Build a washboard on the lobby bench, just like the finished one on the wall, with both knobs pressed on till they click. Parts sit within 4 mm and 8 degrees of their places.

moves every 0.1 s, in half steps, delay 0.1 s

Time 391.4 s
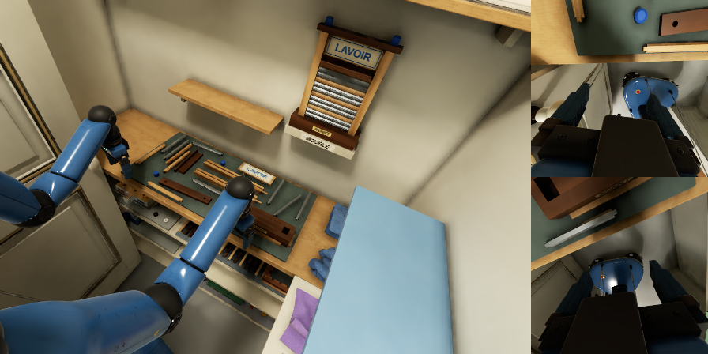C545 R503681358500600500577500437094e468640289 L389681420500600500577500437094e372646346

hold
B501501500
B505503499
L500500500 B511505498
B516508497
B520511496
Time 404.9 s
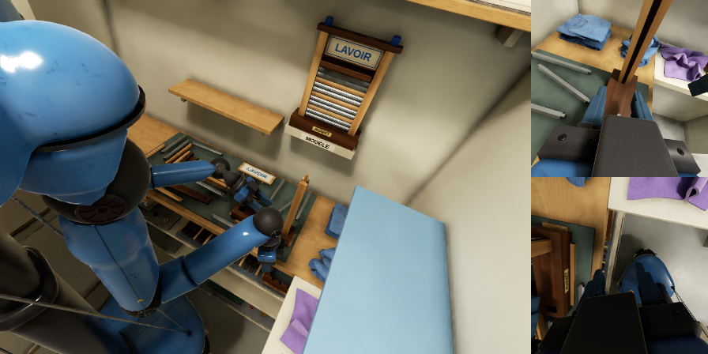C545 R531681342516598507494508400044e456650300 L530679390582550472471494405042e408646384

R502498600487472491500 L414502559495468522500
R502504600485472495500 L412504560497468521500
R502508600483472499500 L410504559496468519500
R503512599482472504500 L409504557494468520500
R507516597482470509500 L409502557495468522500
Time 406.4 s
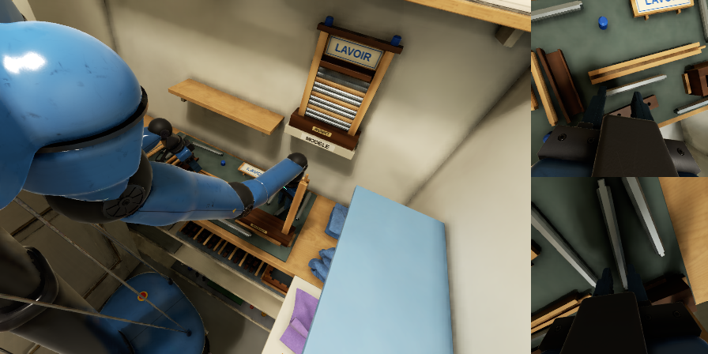C545 R552698411500600499569499427025e500625351 L454680437539589523563492423042e375650371

L415500546497472521500
L431500536498476515500
L462500522499486510500
L489500509
L499500503
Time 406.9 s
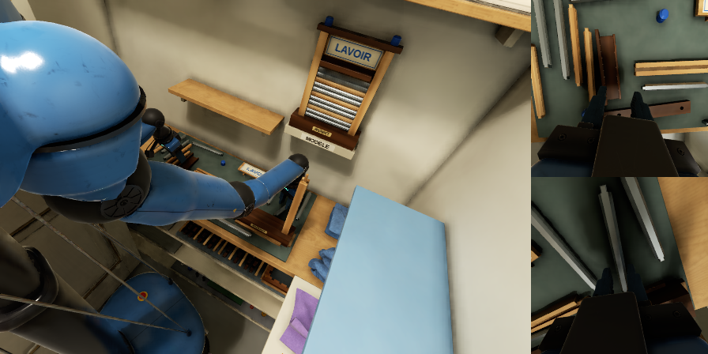C545 R552698411500600500570500428025e501624351 L437680447522594527578500437042e377650371

hold
R500500500
R500514500
R502528499
R502532499
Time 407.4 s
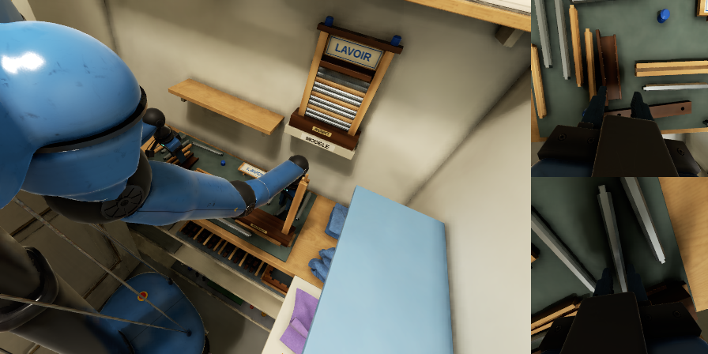C545 R553700411500600500569500428025e502623351 L437680447521594527578500437042e377650372

R500530500
R500518500
hold
L499498498
R500498500500500500474
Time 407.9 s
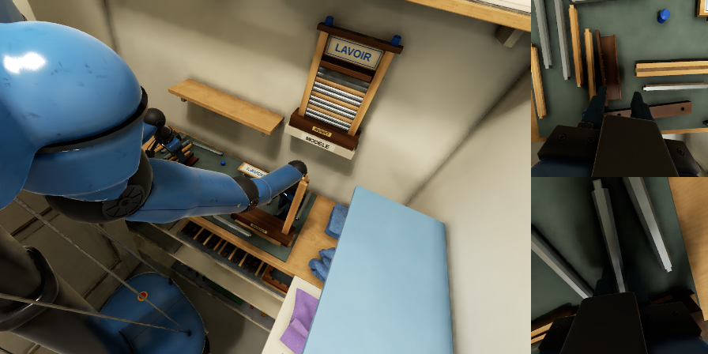C545 R553706411500600500569500428025e503621353 L437681447521594527578500437042e377650372

hold
R500500500
hold
hold
hold
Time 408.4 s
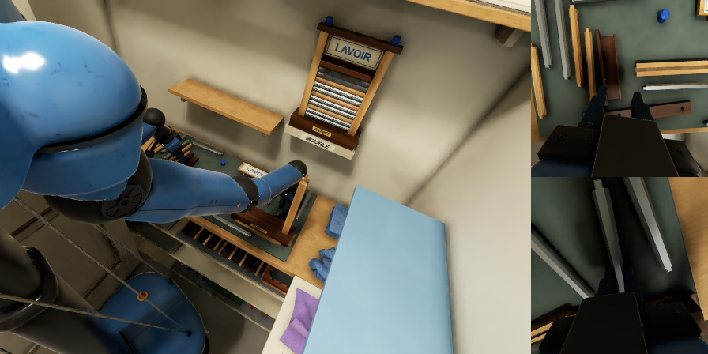C545 R553706411500600500569500428017e503621353 L437680447521594527578500437042e377650372

hold
hold
R496484500500492500500
R489472502499482498500
R483474503500472496500
R478480507500466493500
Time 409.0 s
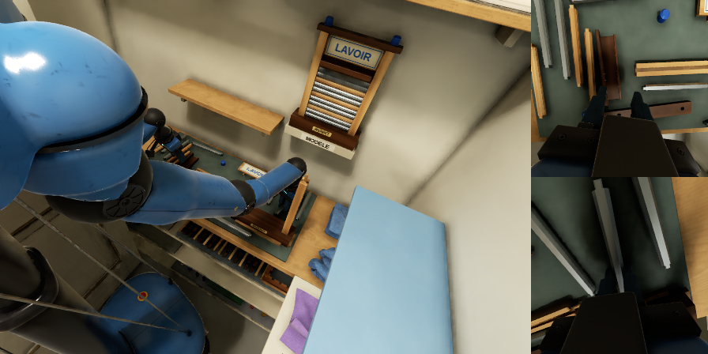C545 R551702411501600500576499435016e501623352 L437680447521594527578500437042e377650372

R475484509499464494500
R473484510498462497500
R473484510500462496500
R471486511500462496500
R471486511499462498500
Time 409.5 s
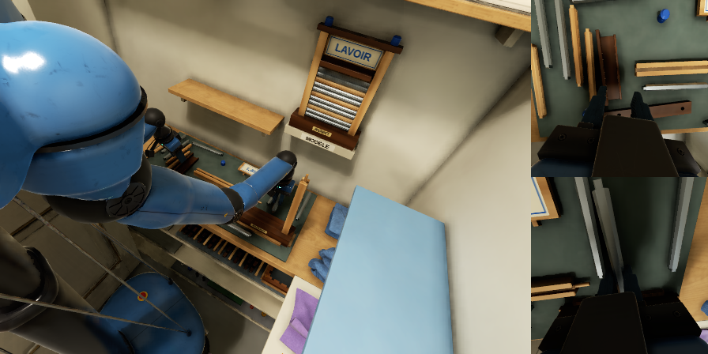C545 R544697414506600501594494466016e494629349 L437680447521594527578500437042e377650372

R471484514499464498500
R471484514499464498500
R469486515499462498500
R470486516499462498500
R470486516499462498500
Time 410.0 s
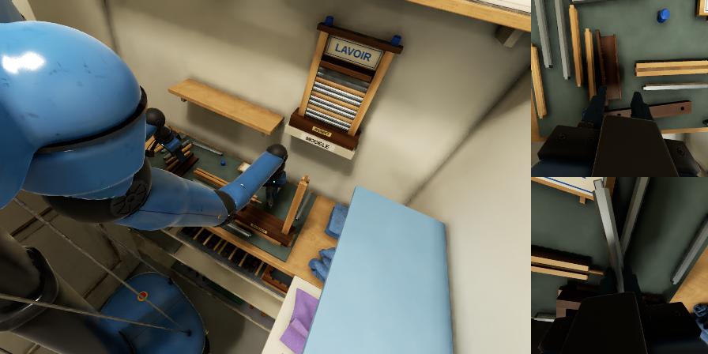C545 R536694418508600502600492502016e489632349 L437680447521594527578500437042e377650372

R468488517500462500500
R470490516500464500500
R471490518500464500500
R471490518498462501500
R469492519498462501500
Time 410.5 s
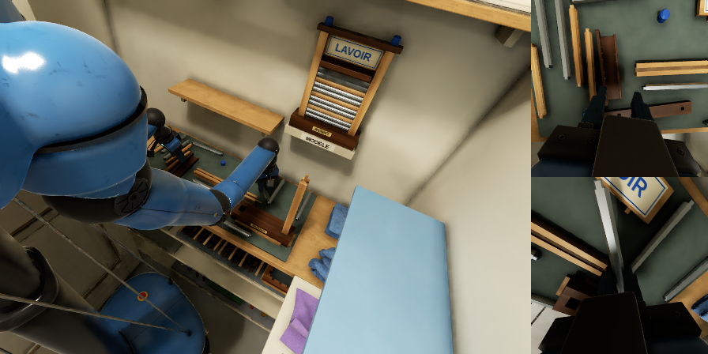C545 R528691423507600504592492538016e486632350 L437680447521594527578500437042e377650372

R469494519498464501500
R471498518498464501500
R474500519499462503500
R477502519499462503500
R478506518498462501500
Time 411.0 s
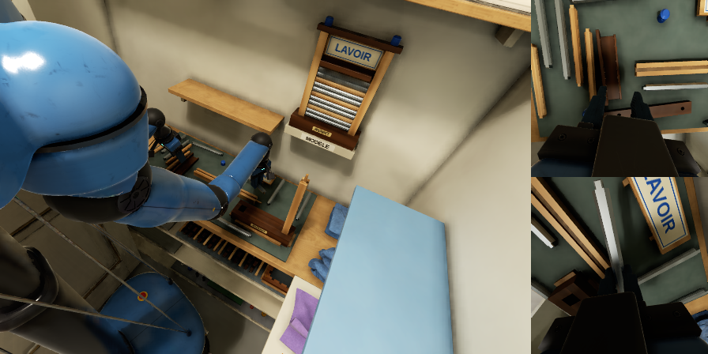C545 R520690428504600505573494569016e484631353 L437680447521594527578500437042e377650372

R479516516498462501500
R482524513499464503500
R489538509497466502500
R496552505495468503500
R498552501495478503500
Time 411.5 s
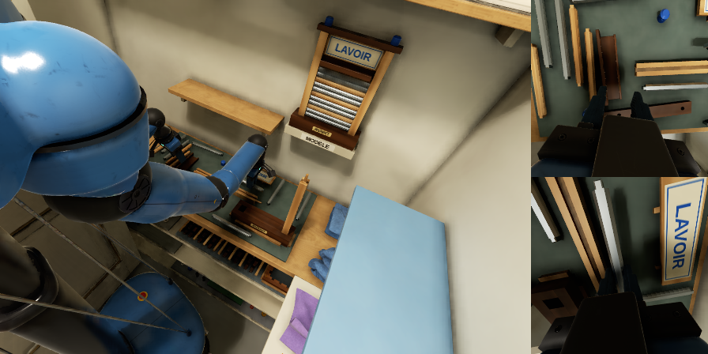C545 R516698432500600502544498590016e483628357 L437680447521594527578500437042e377650372

R502542499498490501500
R502522499
R502504499500500500500
R499498498
hold
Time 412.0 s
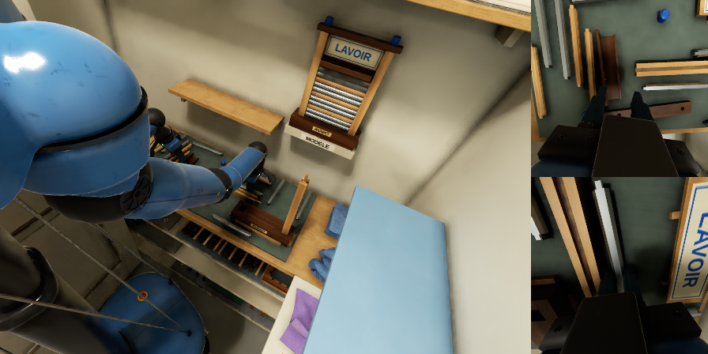C545 R516705432499600500537500593016e485624361 L437680447521594527578500437042e377650372

hold
hold
R500500500500500500514
R500498500500500500508
R500498500
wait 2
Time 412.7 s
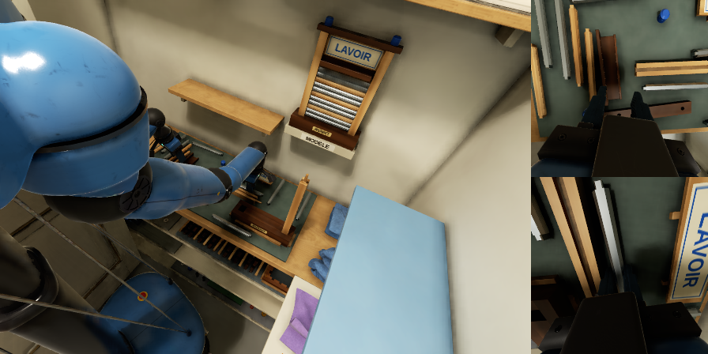C545 R516705432499600500538500593023e485624361 L437680447521594527578500437042e377650372

hold
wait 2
R502472499500502500500
R506446499502506499500
R514456496505518497500
R520480490508530497500
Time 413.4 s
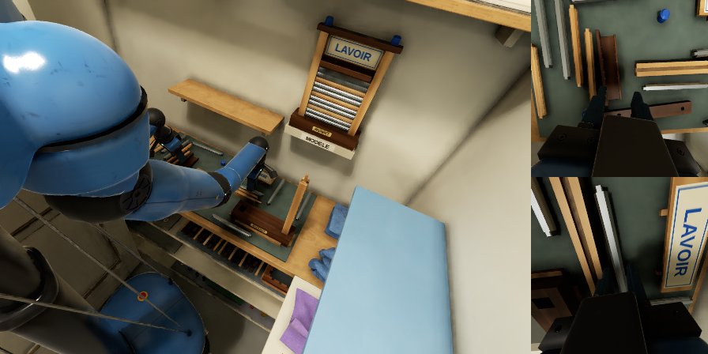C545 R517698432500600502541498591024e485626359 L437680447521594527578500437042e377650372

R525490491509534499500
R530492491508534497500
R531494493510534496500
R531494493510536496500
R532492491510536496500
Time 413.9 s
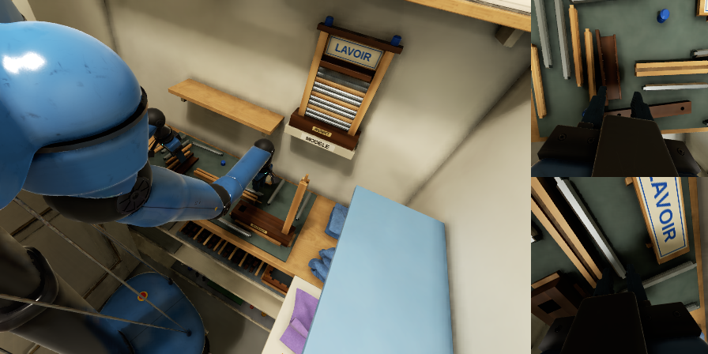C545 R524696429504599510568490572024e485630353 L437680447521594527578500437042e377650372

R533494489510534496500
R533496489510534496500
R534498490510534496500
R537498491510534496500
R539498490510534496500
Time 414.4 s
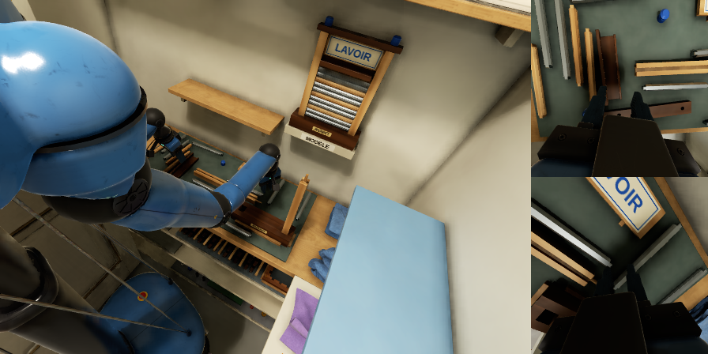C545 R534694426512598516588482544024e486633348 L437680447521594527578500437042e377650372

R538498488511534498500
R539500487511534498500
R541500486510534496500
R544502487510534496500
R545502486510534496500
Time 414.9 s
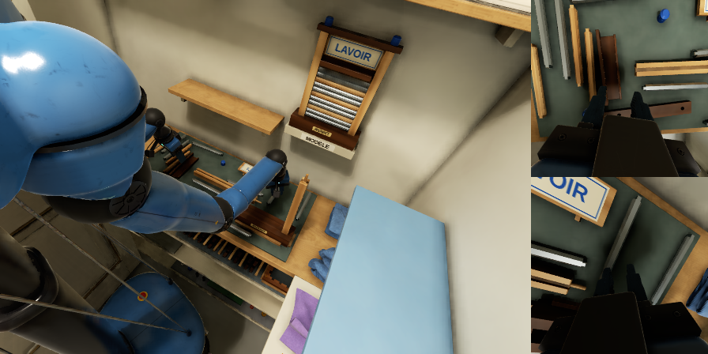C545 R545694423521596520597477511024e488634345 L437680447521594527578500437042e377650372

R548502486511534495500
R551502484511534495500
R553504483510534496500
R560504483510534496500
R565502483510532496500
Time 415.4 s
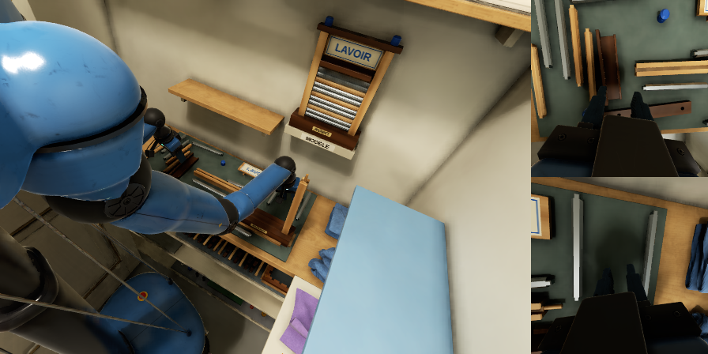C545 R559695419531593521594474477024e491634344 L437680447521594527578500437042e377650372

R559500484510528496500
R548500486508522497500
R528498492503512498500
R508498497502504499500
hold
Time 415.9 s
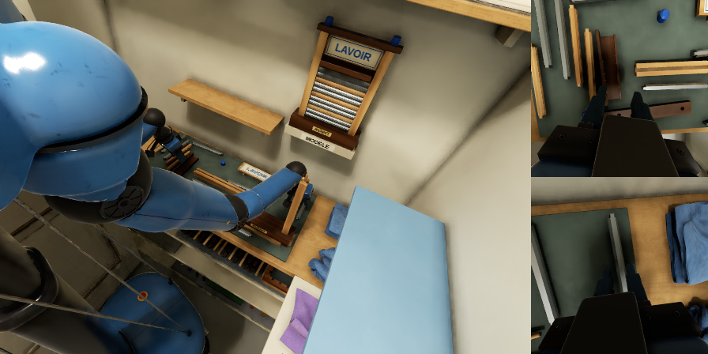C545 R572696415537591520586474457024e497630345 L437680447521594527578500437042e377650372

hold
hold
R507516503
R513530506
R514532508500502500500
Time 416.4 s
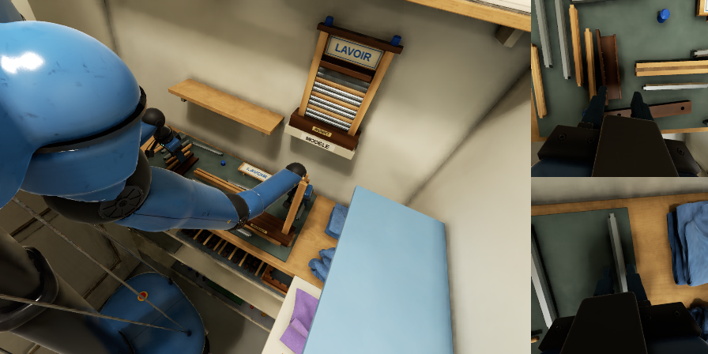C545 R573698416537591520586474457024e498630345 L437680447521594527578500437042e377650372

R511528507
R507516503
hold
hold
R499498498500500500475
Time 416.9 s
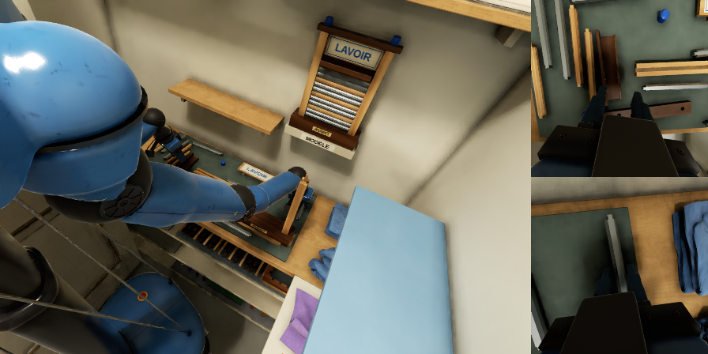C545 R575703417537591520586474456024e502625349 L437680447521594527578500437042e377650372

hold
hold
hold
R500500500
hold
hold
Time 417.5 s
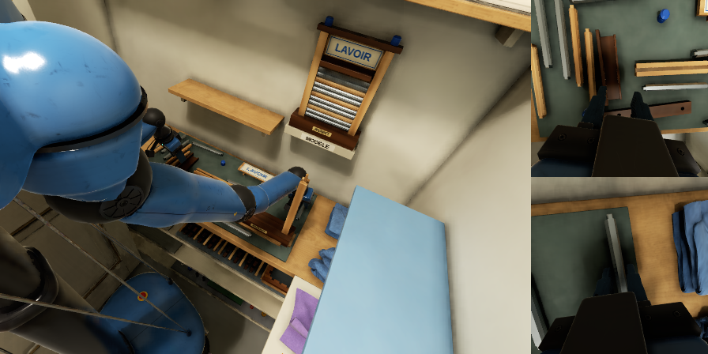C545 R575703417537591520586474456024e502625349 L437680447521594527578500437042e377650372

hold
hold
hold
R490486506500492500500
R477472512500482500500
R462474519502472499500
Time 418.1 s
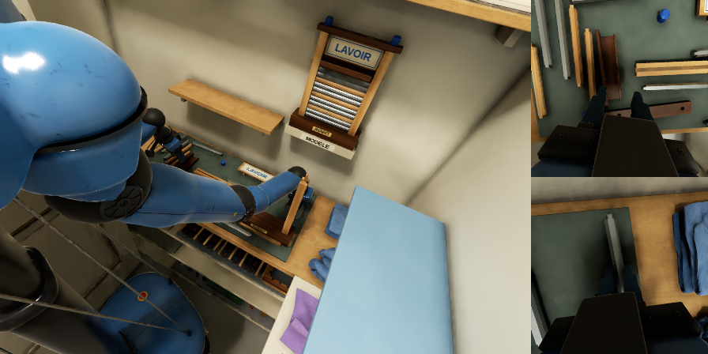C545 R574702417537591520587474458016e501626348 L437680447521594527578500437042e377650372

R451482524503464501500
R445484525503462501500
R443486526500462500500
R440488526500462500500
R440488526500464500500
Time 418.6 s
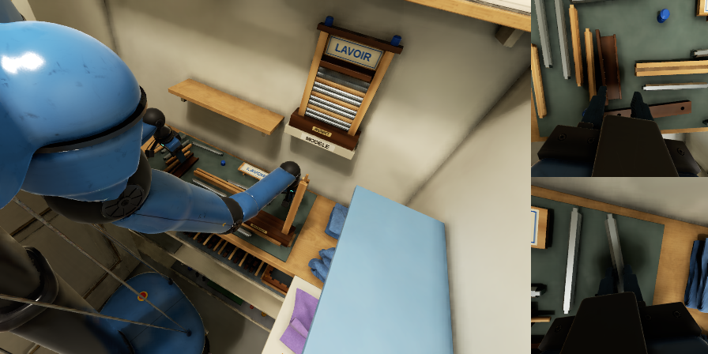C545 R561697424528591532596475488016e494633344 L437680447521594527578500437042e377650372

R438488525500464500500
R435490524500462500500
R435492524500462500500
R436492526500462500500
R434496527500462500500
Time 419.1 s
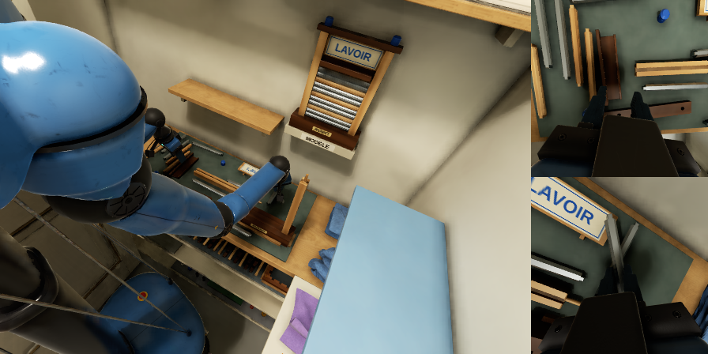C545 R543694431515591540594474523016e488636342 L437680447521594527578500437042e377650372

R434498527501462502500
R434500527501462502500 L500500500
R434502527500462500500
R434506527500464500500
R435508529498464501500
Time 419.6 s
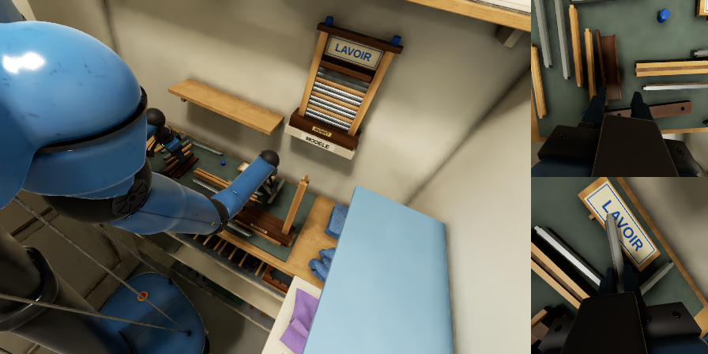C545 R525694439500590543579474556016e484636345 L437680447521594527578500437042e377650372

R435512529500462500500
R436514530500462500500
R438518529500464500500
R444520528500466500500
R460526518500476500500
